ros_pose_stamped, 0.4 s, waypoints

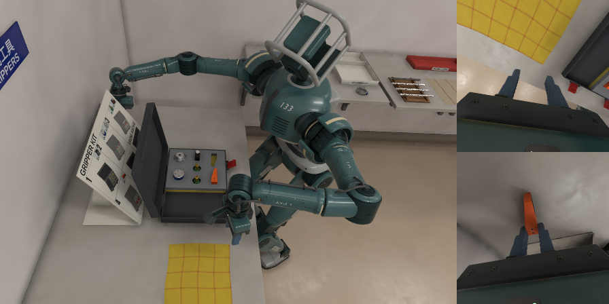R 610 -414 29, 14 31 -94, -91 40 0, 21. L 455 331 152, 0 0 -100, -18 -98 0, 50. Base. Camera 762 738 999, -38 -60 -71, -89 45 9
right_pose: {position: {x: 0.6095, y: -0.4139, z: 0.0291}, orientation: {x: -0.537, y: 0.825, z: 0.096, w: 0.146}}
right_gripper: {position: 0.0209}
left_pose: {position: {x: 0.4547, y: 0.3310, z: 0.1515}, orientation: {x: -0.996, y: 0.090, z: 0.000, w: 0.002}}
left_gripper: {position: 0.0498}
base: {forward: 0.0000, left: 0.0000, turn_left: 0.000}

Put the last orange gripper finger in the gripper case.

right_pose: {position: {x: 0.6024, y: -0.4140, z: 0.0633}, orientation: {x: -0.540, y: 0.823, z: 0.096, w: 0.146}}
right_gripper: {position: 0.0131}
base: {forward: 0.0000, left: 0.0002, turn_left: 0.000}
